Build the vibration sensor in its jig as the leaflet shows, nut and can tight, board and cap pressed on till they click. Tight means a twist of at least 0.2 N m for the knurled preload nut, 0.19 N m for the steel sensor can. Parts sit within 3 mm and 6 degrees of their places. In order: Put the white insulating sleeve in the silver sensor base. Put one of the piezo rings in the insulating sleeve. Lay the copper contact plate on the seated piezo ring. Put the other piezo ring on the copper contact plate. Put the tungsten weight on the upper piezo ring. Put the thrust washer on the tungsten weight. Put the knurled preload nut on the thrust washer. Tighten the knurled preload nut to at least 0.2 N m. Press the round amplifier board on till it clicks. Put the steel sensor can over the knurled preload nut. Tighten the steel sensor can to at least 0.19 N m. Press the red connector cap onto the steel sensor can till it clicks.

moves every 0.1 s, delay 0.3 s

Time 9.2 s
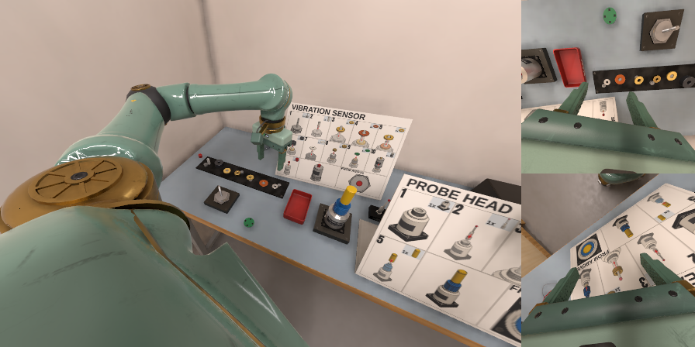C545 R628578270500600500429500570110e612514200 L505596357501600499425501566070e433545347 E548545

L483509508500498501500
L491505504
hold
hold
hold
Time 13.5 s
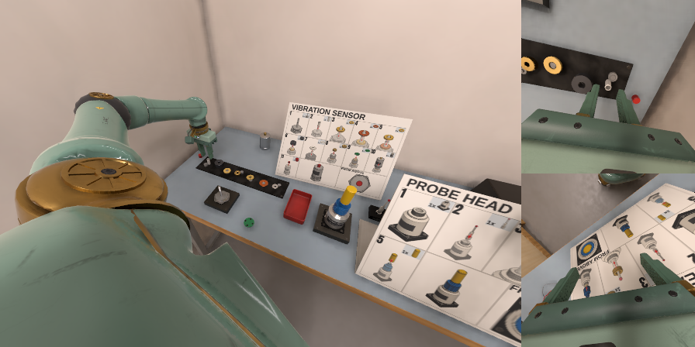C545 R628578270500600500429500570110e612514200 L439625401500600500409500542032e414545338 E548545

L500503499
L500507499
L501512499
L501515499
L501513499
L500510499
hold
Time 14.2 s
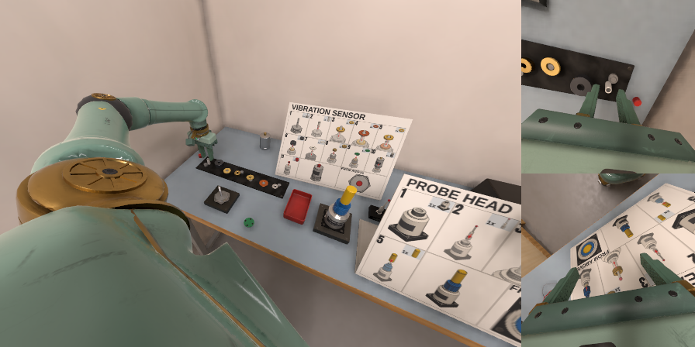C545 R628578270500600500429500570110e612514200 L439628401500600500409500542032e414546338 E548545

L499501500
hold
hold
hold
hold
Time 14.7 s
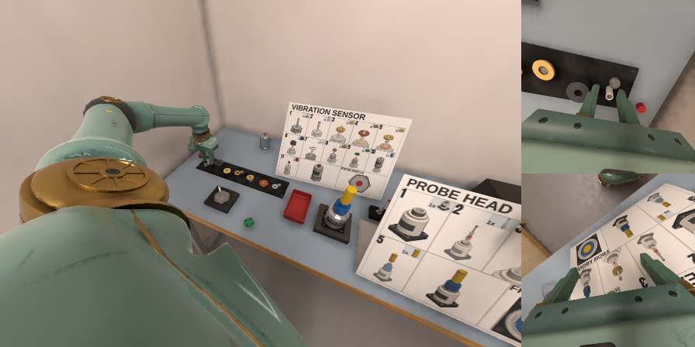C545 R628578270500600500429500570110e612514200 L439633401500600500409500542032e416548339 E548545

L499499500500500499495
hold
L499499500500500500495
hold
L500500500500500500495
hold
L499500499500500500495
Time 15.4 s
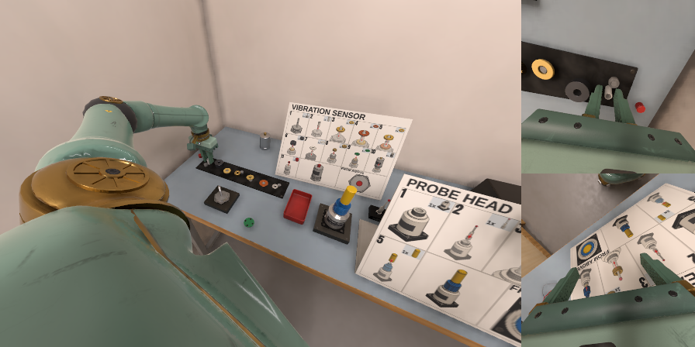C545 R628578270500600500429500570110e612514200 L439633401500600500409500542022e416548339 E548545

hold
L500499500500500500497
L500499500
L500499500500500500497
L500500499500500500497
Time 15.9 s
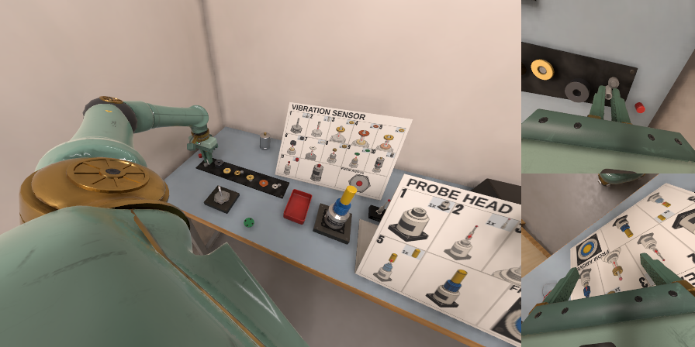C545 R628578270500600500429500570110e612514200 L439633401500600500409500542012e416548339 E548545

L500500499500500500497
L500499500500500500497
L500499500500500500497
L500500500500500500497
L500500499500500500497
L499499499500500500497
L499499500500500500497
L500500500500500500497
L500499500500500500497
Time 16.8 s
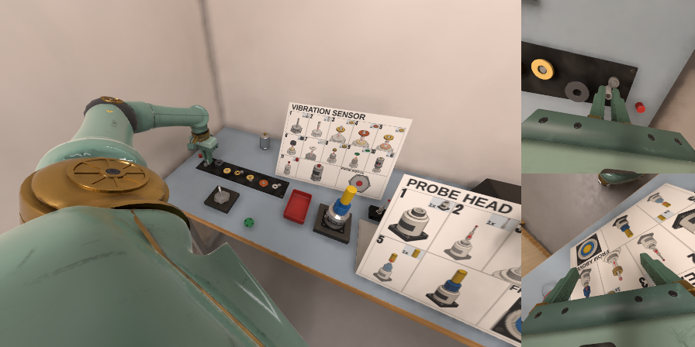C545 R628578270500600500429500570110e612514200 L439633401500600500409501542011e416548339 E548545

L500493499500500500497
L501486499500500500497
L503479496500500500497
L505475492500500500497
L506474487500500500497
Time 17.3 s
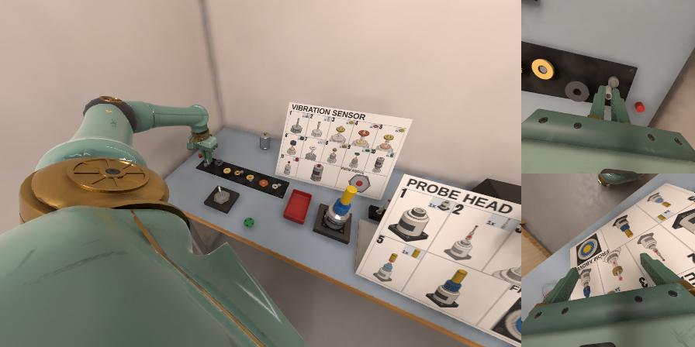C545 R628578270500600500429500570110e612514200 L439632401500600500409501542011e415547339 E548545

L507475482499500500497
L508478477499500500505
L509483474
L511488472
L512491470e487494489
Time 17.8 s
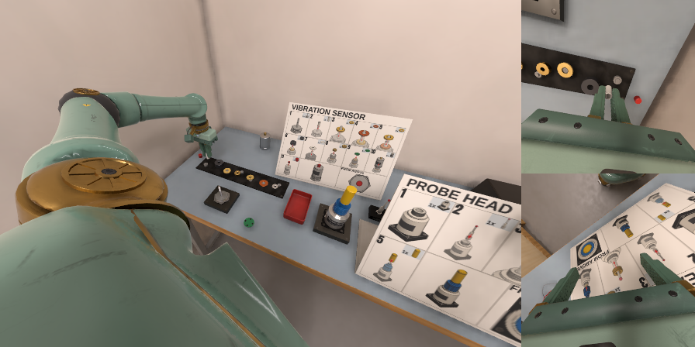C545 R628578270500600500429500570110e612514200 L442619395500600500409500542011e408540333 E548545

L513493469
L514494470
L514494469
L514493469
L514493470
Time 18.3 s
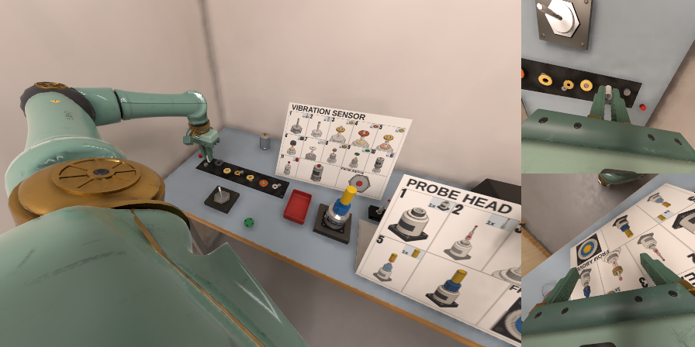C545 R628578270500600500429500570110e612514200 L447613382500600500409500542011e403537328 E548545

L513495471
L514498470
L515501469
L515501470
L514500472e499502499
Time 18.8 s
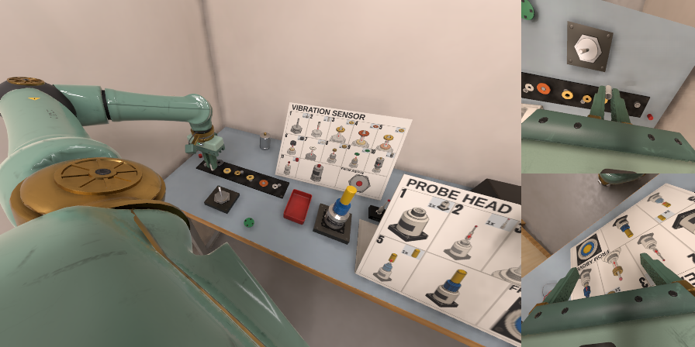C545 R628578270500600500429500570110e612514200 L455610366500600500409500542011e399534325 E548545

L511499477
L508500482
L505500490
hold
hold
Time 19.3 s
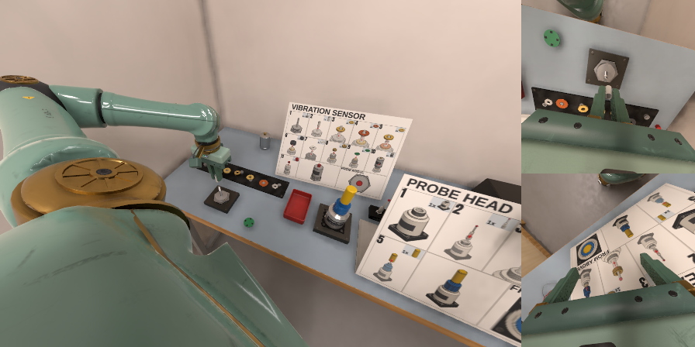C545 R628578270500600500429500570110e612514200 L462610352500600500409500542011e398534324 E548545

hold
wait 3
L499501500
L498503501
L498504501
L498503501
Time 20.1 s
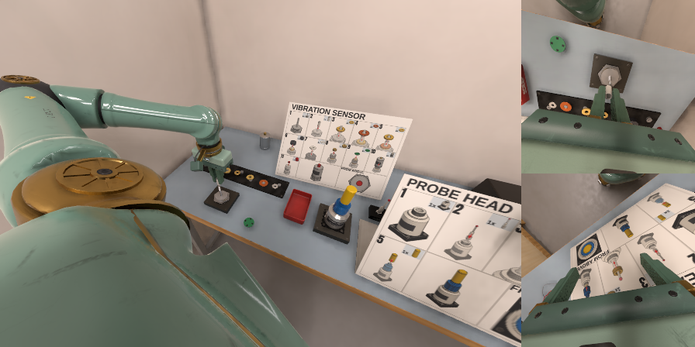C545 R628577270500600500429500570110e612514200 L463610349500600499409501542011e399534324 E548545

L499503500
L499503500
L499504500
L498503500
hold
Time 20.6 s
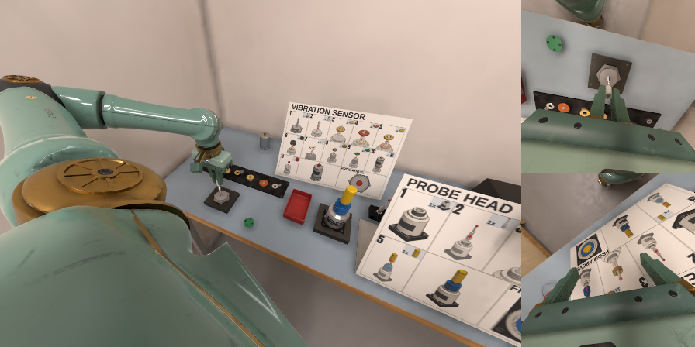C545 R628577270500600500429500570110e612514200 L462612350500600499409501542011e399534324 E548545

hold
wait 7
L501500499
hold
L500500500
hold
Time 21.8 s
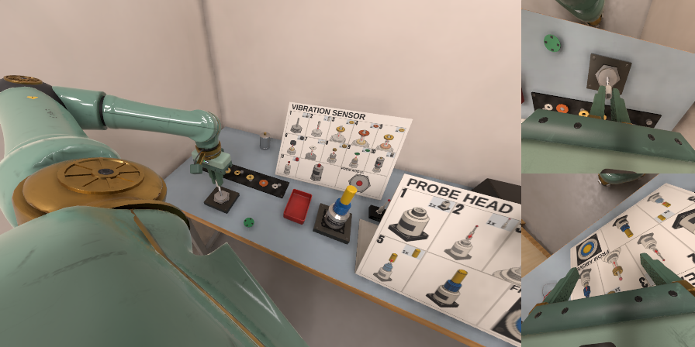C545 R628577270500600500429500570110e612514200 L462613350500600499409501542011e399534324 E548545

L499500500
L499501500
L499501500
hold
L499501500
L500501500
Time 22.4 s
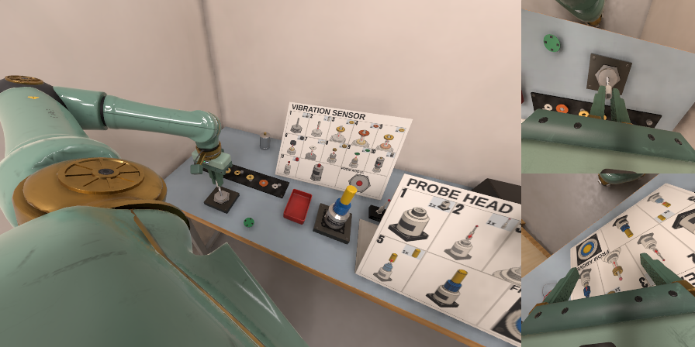C545 R628577270500600500429500570110e612514200 L462614350500600499409501542011e399534324 E548545

L500502500
L500500500
hold
hold
hold
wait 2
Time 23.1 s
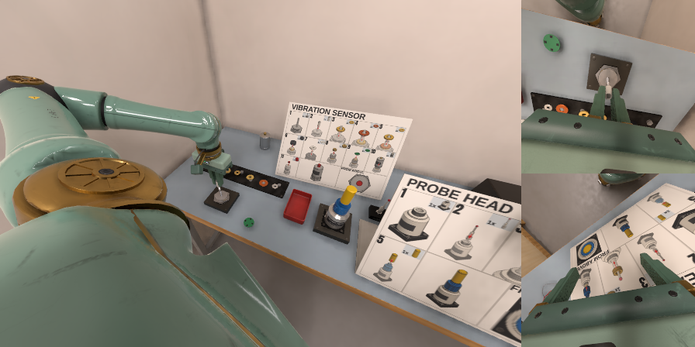C545 R628577270500600500429500570110e612514200 L462614350500600499409501542011e399534324 E548545

hold
hold
L500499499
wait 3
L499501500
hold
L500501499
L499501499
L500502500
hold
L500501500
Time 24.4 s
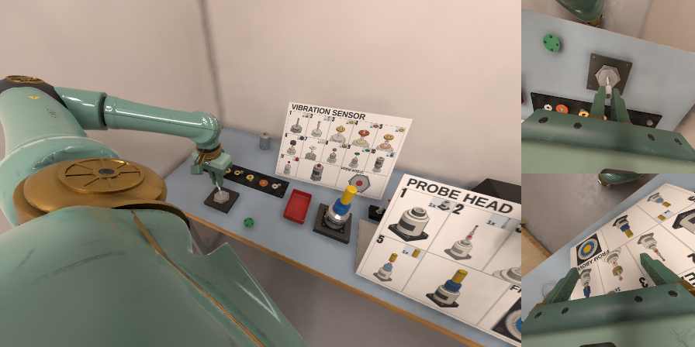C545 R628578270500600500429500570110e612514200 L462614350500600499409501542011e399534324 E548545

L500501500
L500502500
hold
hold
hold
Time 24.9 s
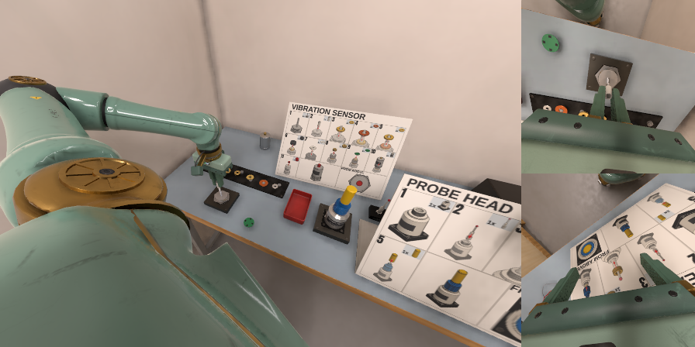C545 R628577270500600500429500570110e612514200 L462615350500600499409501542011e399534325 E548545

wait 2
L500500499
L499501499
L499503499
L500505499
L500505499
L500505499
L500505499
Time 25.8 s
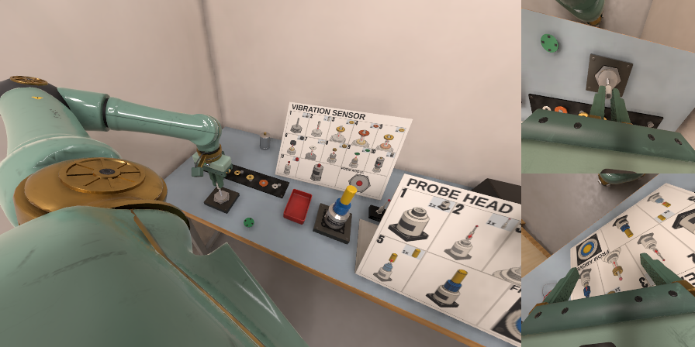C545 R628577270500600500429500570110e612514200 L462616350500600499409501542011e399534325 E548545

L500505499
L500505499
L500505500
L500505500
L499504500
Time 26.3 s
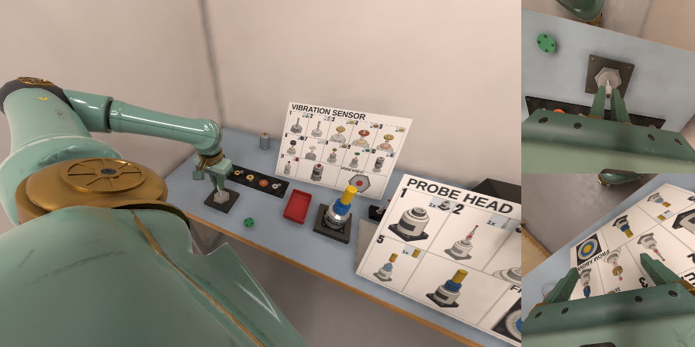C545 R628577270500600500429500570110e612514200 L462619350500600499409500542011e400535326 E548545

L499504500
L499504499
L499505499
L499505499
L499506499
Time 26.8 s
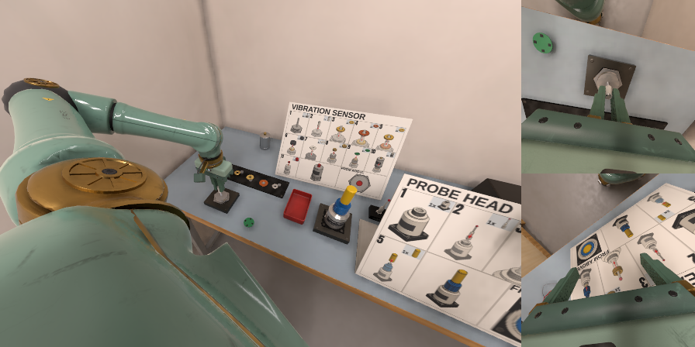C545 R628577270500600500429500570110e612514200 L462622350500600499410501543011e401535326 E548545

L499506499
L500505499
L500504500
L500503500
L500502500
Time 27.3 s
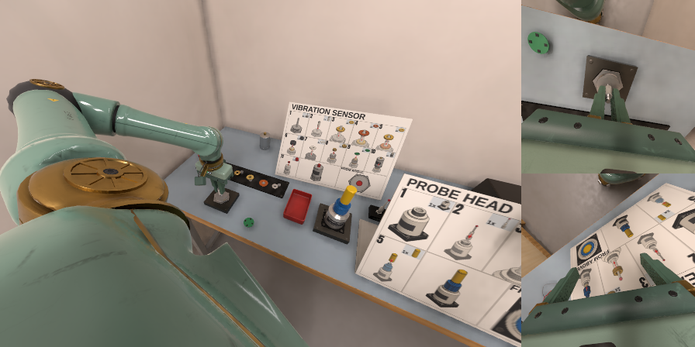C545 R628578270500600500429500570110e612514200 L462624350500600499409501542011e401536327 E548545

hold
hold
L500501499
hold
hold
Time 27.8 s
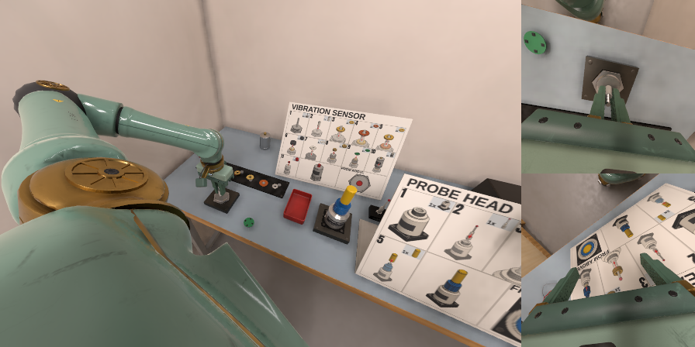C545 R628577270500600500429500570110e612514200 L462626350500600499409500542011e402537328 E548545

L500501500
hold
L501501499
hold
L500501499
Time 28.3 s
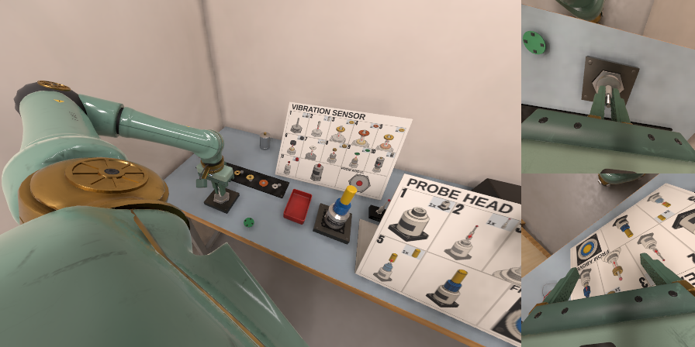C545 R628577270500600500429500570110e612514200 L462627350500600499409500542011e402537328 E548545

L500500500
hold
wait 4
L500500499500500500534
hold
hold
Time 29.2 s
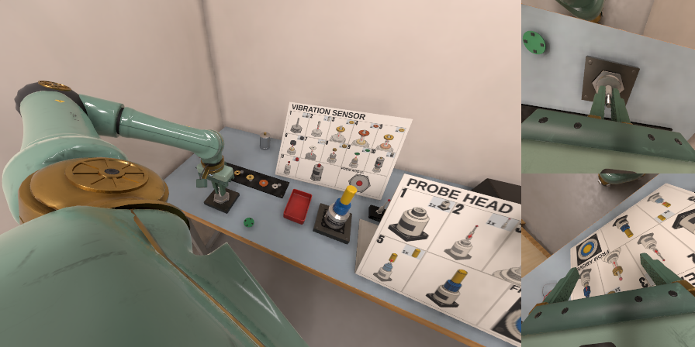C545 R628577270500600500429500570110e612514200 L462627350500600499409500542011e402537328 E548545

hold
L500499500
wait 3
L500499503
L501498508
L502498513
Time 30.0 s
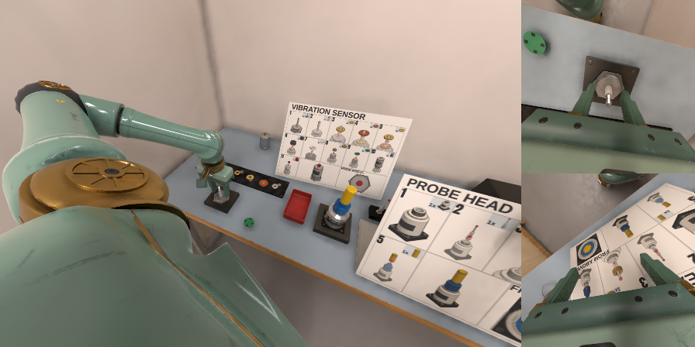C545 R628577270500600500429500570110e612514200 L462627350500600499409500542045e402537328 E548545

L503498518
L502499524
L500500529
L499501530
L498501529501500500500
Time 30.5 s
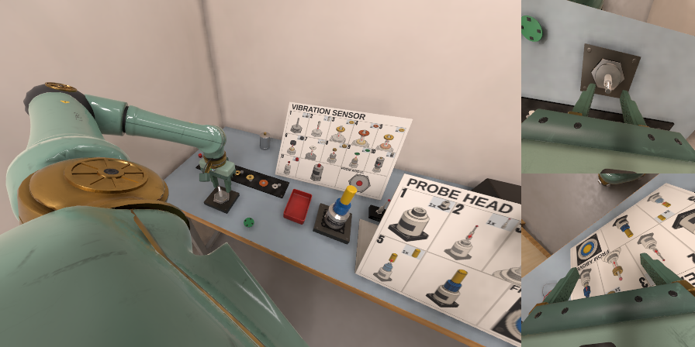C545 R628577270500600500429500570110e612514200 L463626356500600499409501542045e404538330 E548545

L498500528
L497500529
L497502528
L498503526
L500504521
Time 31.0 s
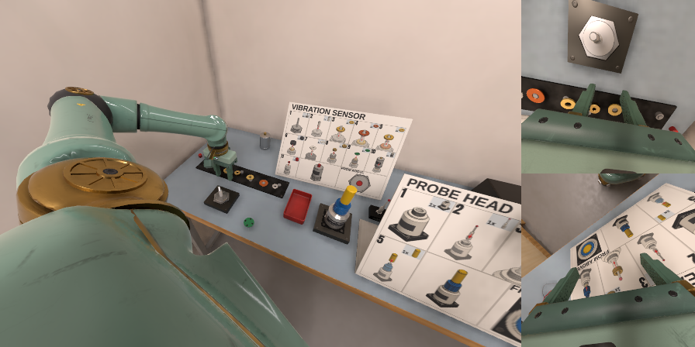C545 R628577270500600500429500570110e612514200 L463627372500600499409501543045e408541333 E548545

L501505518
L501505514
L500504510
L500503506
L500502504
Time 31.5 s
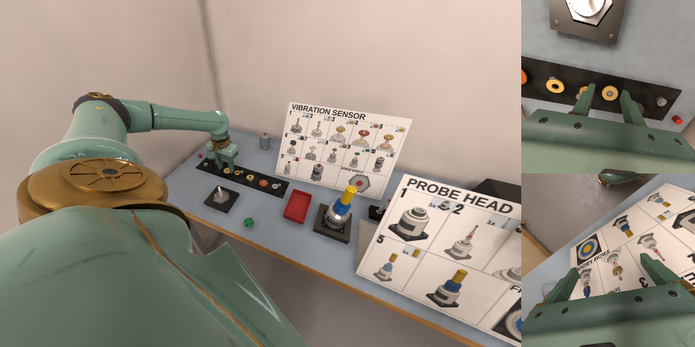C545 R628577270500600500429500570110e612514200 L462629384500600499409501543045e413545337 E548545

hold
hold
hold
hold
hold
L499501499
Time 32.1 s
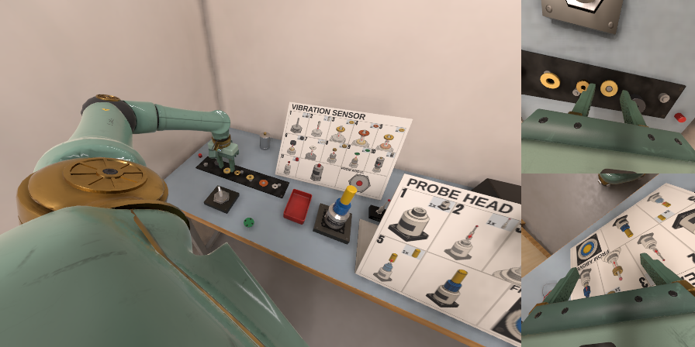C545 R628577270500600500429500570110e612514200 L462630386500600500409500542045e415547339 E548545

L498503499
L499505499
L499506500
L500506501
L500505501
L500503500
L499502500
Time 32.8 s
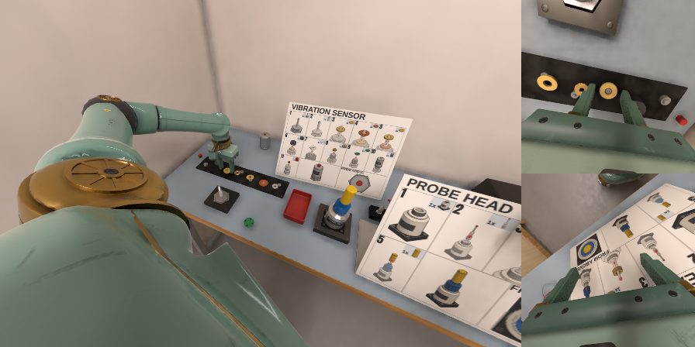C545 R628577270500600500429500570110e612514200 L462632386500600500409500542045e416547339 E548545

L499502500
hold
hold
hold
hold
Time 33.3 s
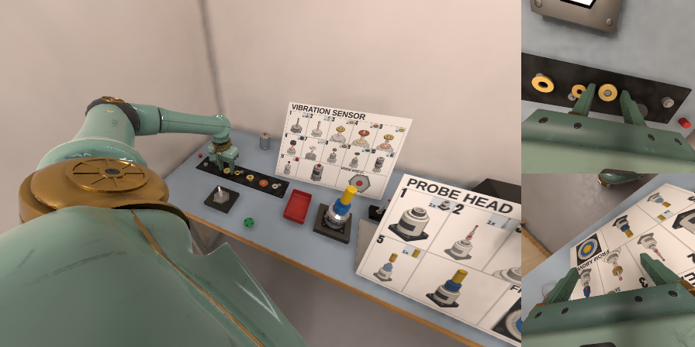C545 R628577270500600500429500570110e612514200 L462634386500600499409500543045e416548339 E548545

hold
L499500500500500500496
hold
L500500500500500500496
hold
L500499500500500500496
hold
L500499499500500500496
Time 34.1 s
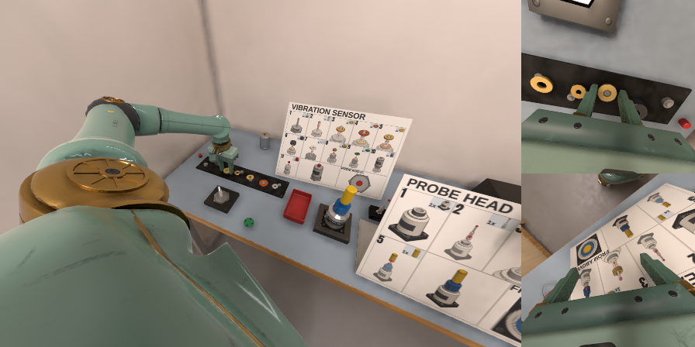C545 R628577270500600500429500570110e612514200 L462635387500600499409500543037e416548339 E548545

hold
L499500500500500500496
hold
L499500500500500500496
hold
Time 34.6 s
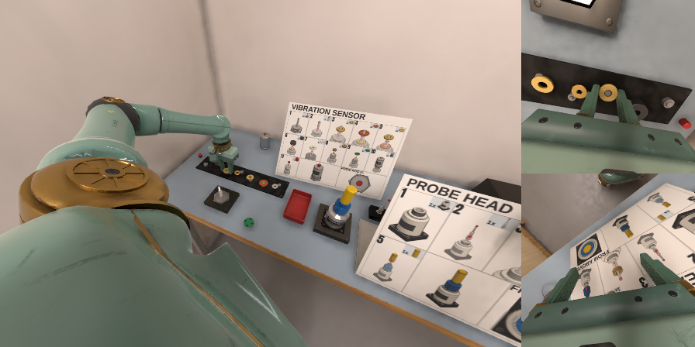C545 R628577270500600500429500570110e612514200 L462634387500600499410500543031e416548339 E548545

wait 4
L499495499
L499491499
L498484497
L499479494
L500476488
L501475481
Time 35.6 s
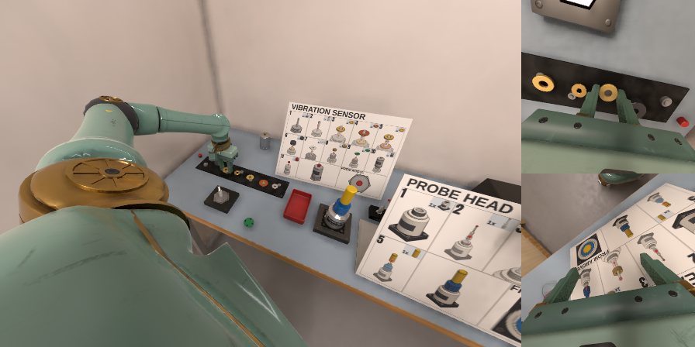C545 R628578270500600500429500570110e612514200 L461633386500600500409500542031e416547339 E548545

L499478477
L499481474
L500485471
L501488469
L501490469
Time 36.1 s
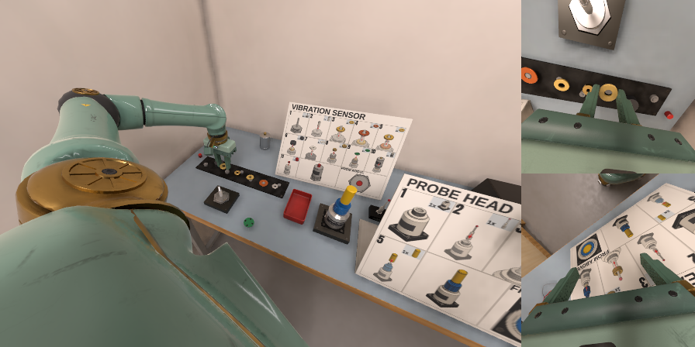C545 R628578270500600500429500570110e612514200 L461620378500600500409500543031e408540333 E548545

L501492470
L501496471e491496491
L501500472
L501502476
L500502478
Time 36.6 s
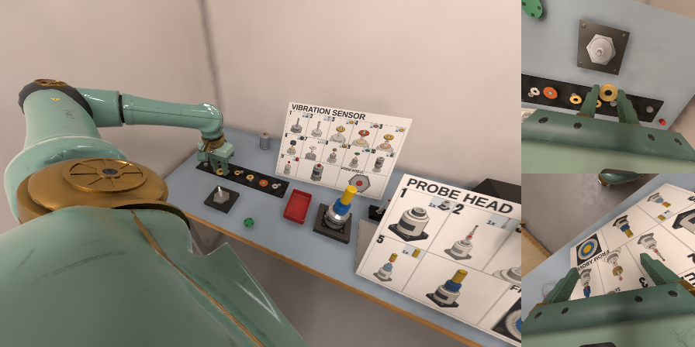C545 R628578270500600500429500570110e612514200 L462615364500600500410500543031e403536329 E548545

L500501483
L500501487
L499500491
L499500494
hold
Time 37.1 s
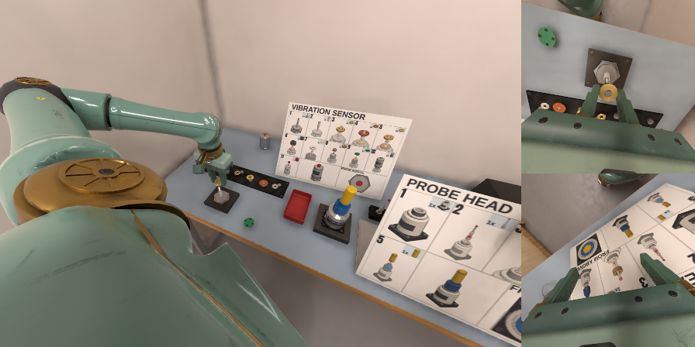C545 R628578270500600500429500570110e612514200 L462616352500600500410500543031e400535325 E548545

hold
L500499500
hold
hold
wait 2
L500500501
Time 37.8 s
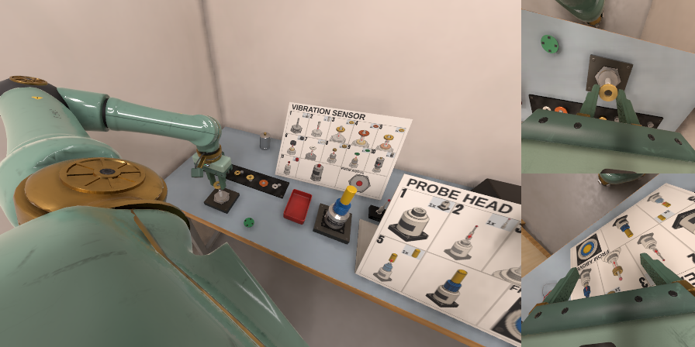C545 R628578270500600500429500570110e612514200 L462616350500600499409500543031e399534325 E548545

L500501501
L500502501
L500503501
L500504501
L500505500
L499505499
L499504499
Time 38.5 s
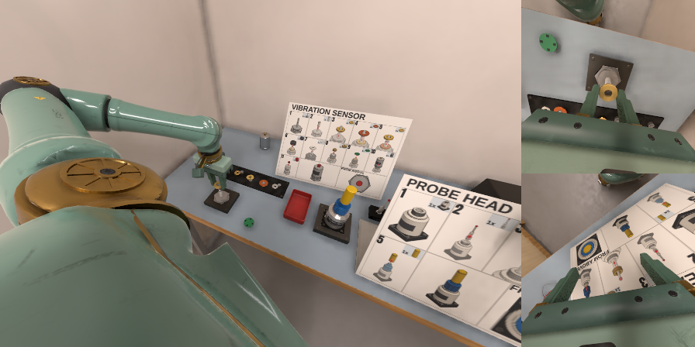C545 R628578270500600500429500570110e612514200 L462617350500600499409500543031e400535325 E548545

L500504500
L500505500
L500505500
L500504500
L500504500
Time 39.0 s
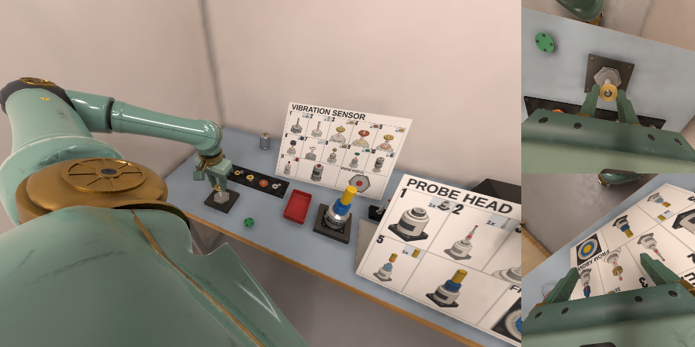C545 R628578270500600500429500570110e612514200 L462620350500600499410500543031e400535326 E548545

L500504499
L500503499
hold
L499501500
hold
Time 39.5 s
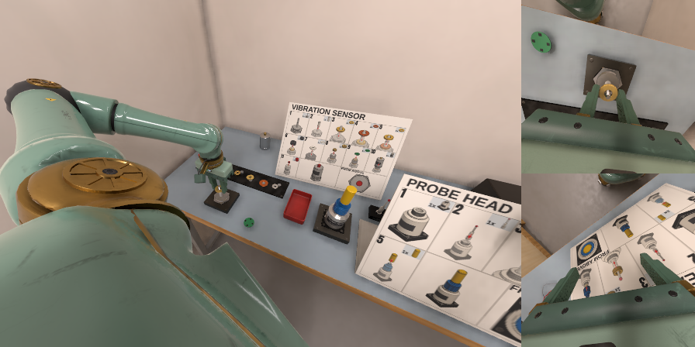C545 R628578270500600500429500570110e612514200 L462622350500600499409500542031e401536327 E548545

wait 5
L501500499
hold
L501500499
L500500499
L500500499
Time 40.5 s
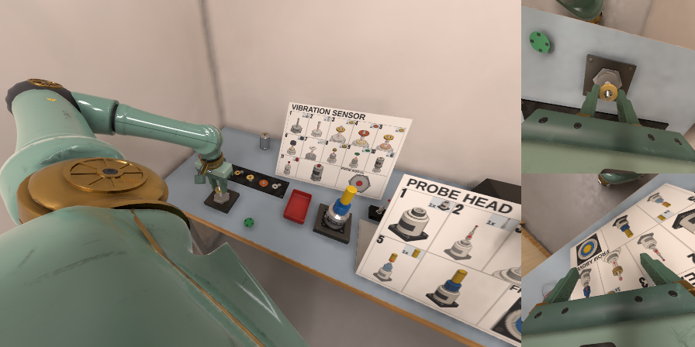C545 R628578270500600500429500570110e612514200 L462623350500600499409500542031e401536327 E548545

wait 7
L499500500
L500501500
L500501500
hold
hold
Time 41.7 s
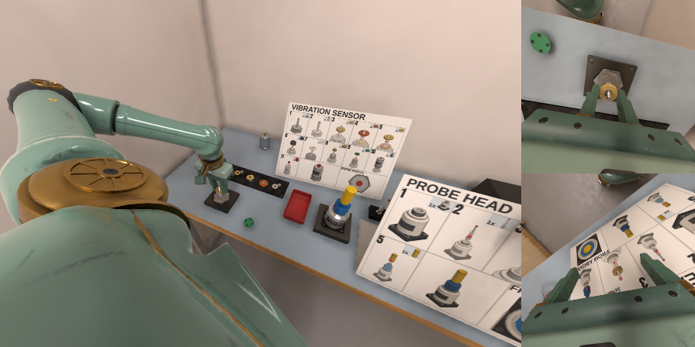C545 R628578270500600500429500570110e612514200 L462623350500600499410500543031e401536327 E548545

L499501499
hold
L500501500
hold
L500501500
hold
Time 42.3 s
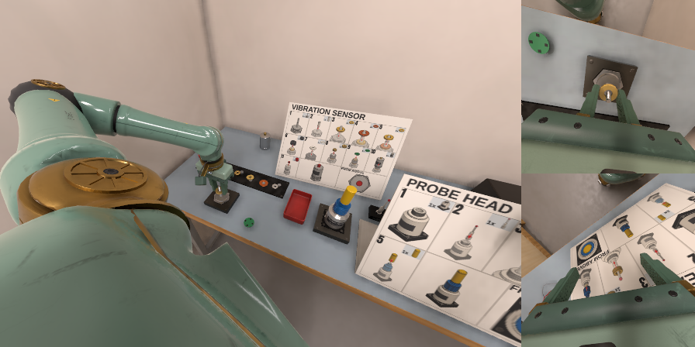C545 R628578270500600500429500570110e612514200 L462624350500600499410500543031e401536327 E548545

L500502500
L500504500
L500505500
L500505500
L500505500
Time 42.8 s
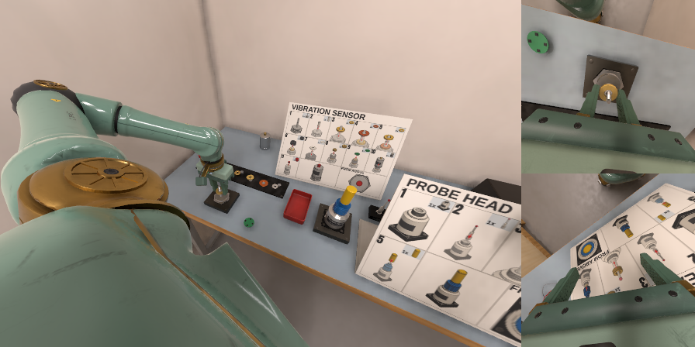C545 R628578270500600500429500570110e612514200 L462625350500600499409500542031e402536328 E548545

L500505500
L500505500
L500504499
L500504499
L500503499
